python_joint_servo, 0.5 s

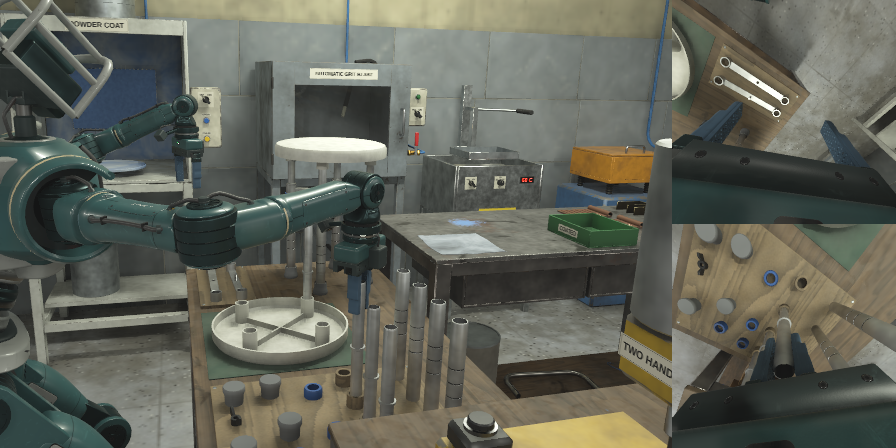R joints 97 73 -92 83 -88 95 -104, 458 -487 202, 0 0 -100, 92 40 0, 21. L joints 89 53 -64 88 88 -115 34, 485 332 293, 0 0 -100, 0 100 0, 110. Torso joints 304. Base. Camera -176 -1268 607, 58 78 -25, 81 -59 2
right.servo_j([1.701, 1.270, -1.611, 1.443, -1.544, 1.658, -1.811])
right.gripper.move(0.021)
left.servo_j([1.549, 0.933, -1.112, 1.537, 1.541, -2.012, 0.595])
left.gripper.move(0.110)
torso.move(0.304)
base.move(0.000, 0.000, 0.000)

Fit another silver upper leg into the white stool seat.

right.servo_j([1.799, 1.221, -1.568, 1.492, -1.510, 1.793, -1.707])
right.gripper.move(0.000)
left.servo_j([1.545, 0.935, -1.113, 1.540, 1.540, -2.007, 0.595])
torso.move(0.306)
